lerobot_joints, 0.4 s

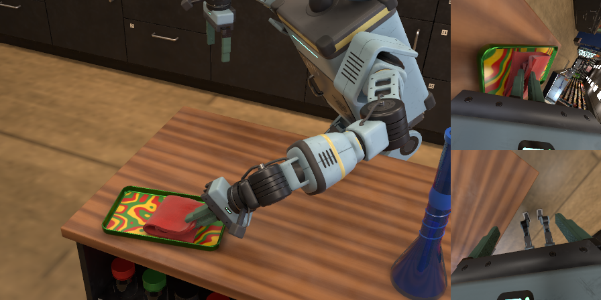R joints 152 7 -88 80 -61 100 -104, 459 20 205, 0 0 -100, 0 -100 0, 110. L joints -40 119 56 60 -29 45 28, 690 497 39, 65 -43 -63, 52 -35 78, 9. Torso joints 343. Camera 965 1403 891, -29 -76 -57, -94 35 1
{"right_j1.pos": 152.0, "right_j2.pos": 7.4, "right_j3.pos": -88.1, "right_j4.pos": 80.4, "right_j5.pos": -60.8, "right_j6.pos": 100.2, "right_j7.pos": -103.8, "right_grip.pos": 100, "left_j1.pos": -40.1, "left_j2.pos": 119.2, "left_j3.pos": 56.2, "left_j4.pos": 59.6, "left_j5.pos": -29.1, "left_j6.pos": 44.8, "left_j7.pos": 28.2, "left_grip.pos": 9, "t1.pos": 342.7}

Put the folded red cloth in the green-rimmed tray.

{"right_j1.pos": 152.0, "right_j2.pos": 7.4, "right_j3.pos": -88.1, "right_j4.pos": 80.4, "right_j5.pos": -60.8, "right_j6.pos": 100.2, "right_j7.pos": -103.8, "right_grip.pos": 100, "left_j1.pos": -39.2, "left_j2.pos": 119.6, "left_j3.pos": 55.9, "left_j4.pos": 59.4, "left_j5.pos": -29.3, "left_j6.pos": 45.3, "left_j7.pos": 28.9, "left_grip.pos": 0, "t1.pos": 342.7}
